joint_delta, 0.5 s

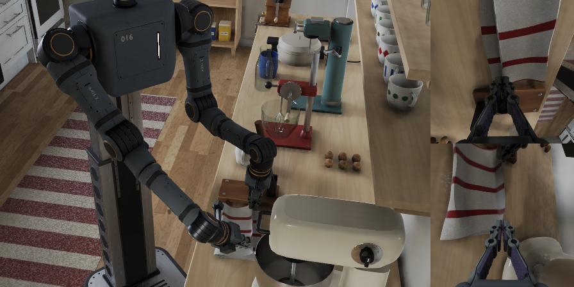R joints 38 -14 32 36 -71 30, 550 87 953, -6 70 -71, 57 60 55, 1. L joints 4 -1 94 -2 -105 136, 420 217 948, -12 2 -99, -69 -72 7, 2. Torso joints 934. Camera 1395 -634 2078, -67 48 -57, 57 82 1

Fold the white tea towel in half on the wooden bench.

R474503502532560444499 L550510403511489501498
